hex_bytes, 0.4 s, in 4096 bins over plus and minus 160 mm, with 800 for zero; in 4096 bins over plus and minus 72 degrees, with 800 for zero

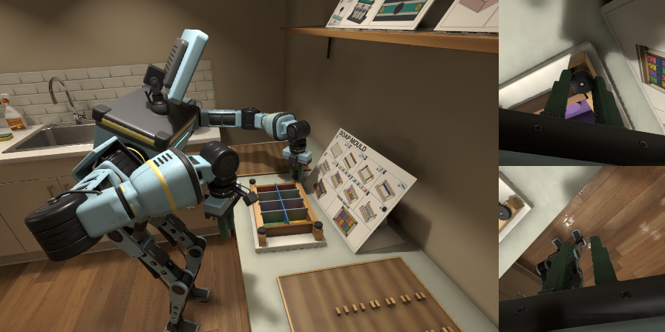R -80 474 505, 0 100 0, -38 0 -92, 22. L 174 585 929, 0 100 0, 82 0 -57, 27. Base. Camera 674, -2 49 87, 100 4 0

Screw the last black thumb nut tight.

800800800800800800CD37FF7FC8028047FFDAFFFF800800800
